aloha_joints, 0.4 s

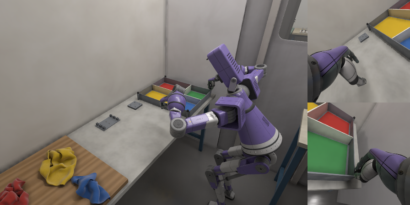R joints 91 107 -69 123 61 -52 57, 409 -474 884, 0 0 -100, 90 -43 1, 10, tips 16 34 124, 21 58 125, 3 60 125, -12 53 122. L joints 108 55 -60 124 59 -93 61, 515 182 963, 0 0 -100, -100 -1 0, 39, tips 15 -10 124, 15 -84 125, 6 -44 74, -10 -40 66. Torso joints 332. Base. Camera -117 1202 1760, 50 -69 -52, -82 -58 -2
[1.893, 0.964, -1.050, 2.161, 1.036, -1.615, 1.059, 0.41, 0.015, -0.010, 0.124, 0.015, -0.084, 0.125, 0.006, -0.044, 0.074, -0.010, -0.040, 0.066, 1.589, 1.874, -1.203, 2.150, 1.068, -0.914, 0.989, 0.10, 0.016, 0.034, 0.124, 0.021, 0.058, 0.125, 0.003, 0.060, 0.125, -0.012, 0.053, 0.122, 0.332, 0.000, 0.000, 0.000]

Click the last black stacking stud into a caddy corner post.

[1.896, 0.954, -1.053, 2.153, 1.034, -1.619, 1.058, 0.41, 0.015, -0.009, 0.124, 0.015, -0.083, 0.125, 0.006, -0.044, 0.074, -0.010, -0.040, 0.066, 1.568, 1.858, -1.243, 2.136, 1.023, -0.875, 1.019, 0.00, 0.018, 0.059, 0.113, 0.020, 0.043, 0.119, 0.004, 0.050, 0.122, -0.012, 0.054, 0.122, 0.332, 0.000, 0.000, 0.000]
